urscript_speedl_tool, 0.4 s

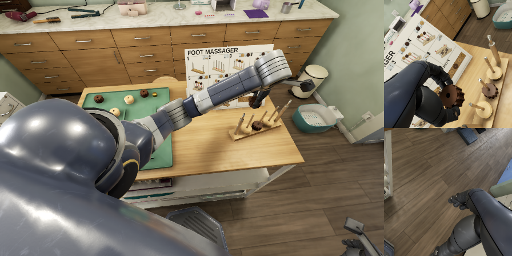R 409 558 -50, -19 98 -8, 91 21 35, 96, tips 15 -12 123, 21 106 124, 4 106 125, -13 107 122, -28 104 102. L 249 432 424, 0 100 0, -38 0 -93, 41, tips 15 -18 124, 24 -74 125, 6 -75 125, -10 -42 56, -22 -42 51. Base. Head 33 56. Camera 1496, 0 83 56, 100 0 0

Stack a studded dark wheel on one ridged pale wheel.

speedl(in_tool([0.000, 0.000, 0.000, 0.00, 0.00, 0.00]), a=5) # right
rq_move(0) # right
set_thumb([0.000, 0.000, 0.000]) # right
set_index([0.000, 0.000, 0.000]) # right
set_middle([0.000, 0.000, 0.000]) # right
set_ring([0.000, 0.000, 0.000]) # right
set_little([0.000, 0.000, 0.000]) # right
speedl(in_tool([0.028, 0.033, 0.057, 0.00, 0.00, 0.00]), a=5) # left
rq_move(185) # left
set_thumb([0.000, 0.000, 0.000]) # left
set_index([0.000, 0.000, 0.000]) # left
set_middle([0.000, 0.000, 0.000]) # left
set_ring([0.000, 0.000, 0.000]) # left
set_little([0.000, 0.000, 0.000]) # left
set_base([0.000, 0.000, 0.000])
set_head([0.00, 0.00])
